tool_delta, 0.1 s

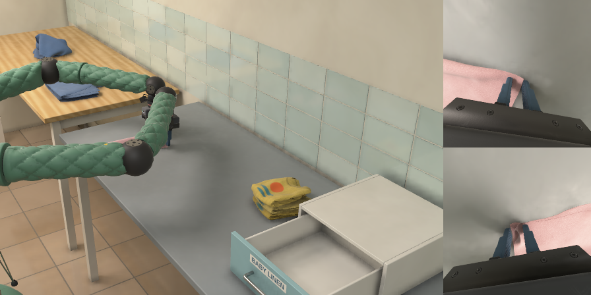R -231 1007 2029, -7 100 2, -85 -5 -53, 25. L -277 1007 2133, -2 100 -7, 85 5 53, 21. Base. Camera 1020, 0 45 89, 100 -1 0

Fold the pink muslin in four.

R499504503498500500497 L501498502501499500497 B500500500
